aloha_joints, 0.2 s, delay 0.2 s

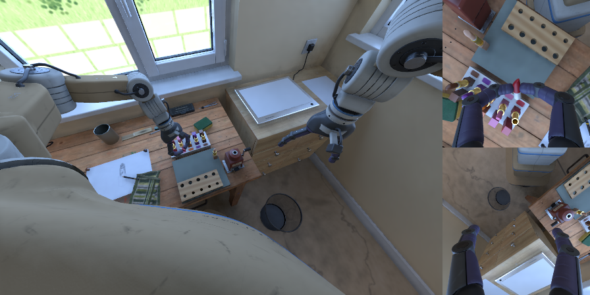R joints 109 11 -101 93 -82 17 81, 390 -123 298, 0 0 -100, 0 100 0, 126, tips 0 -74 146, 0 74 147. L joints 68 57 -89 97 -65 2 115, 339 310 109, -6 -31 -95, -98 20 -1, 7, tips 0 13 129, 0 -11 130. Torso joints 571. Base. Camera 83 28 677, 50 20 -84, 37 -93 0
[1.188, 0.986, -1.558, 1.685, -1.129, 0.038, 2.015, 0.06, 0.000, 0.013, 0.129, 0.000, -0.011, 0.130, 1.898, 0.196, -1.764, 1.622, -1.426, 0.304, 1.418, 1.00, 0.000, -0.074, 0.146, 0.000, 0.074, 0.147, 0.571, 0.000, 0.000, 0.000]

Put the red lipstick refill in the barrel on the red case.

[1.054, 1.151, -1.481, 1.680, -0.933, 0.199, 2.070, 0.00, 0.000, 0.011, 0.128, 0.000, -0.006, 0.127, 1.898, 0.196, -1.764, 1.622, -1.426, 0.304, 1.418, 1.00, 0.000, -0.074, 0.146, 0.000, 0.074, 0.147, 0.571, 0.000, 0.000, 0.000]
